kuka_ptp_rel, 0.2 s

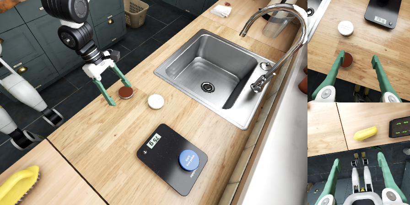R joints 167 3 -124 101 -50 43 -172, 510 -50 1164, 0 0 -100, 0 -100 0, 124. L joints 129 50 -107 123 -74 -28 171, 587 338 988, 49 9 -87, 18 -98 0, 92. Torso joints 455. Camera 896 118 1500, -29 45 -84, 78 62 6

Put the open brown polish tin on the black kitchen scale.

R: PTP_REL {A1 0.04, A2 0.04, A3 0.04, A4 0.08, A5 -0.01, A6 -0.02, A7 0.05}
L: PTP_REL {A1 -0.50, A2 3.64, A3 0.01, A4 1.57, A5 0.75, A6 -0.80, A7 -2.44}
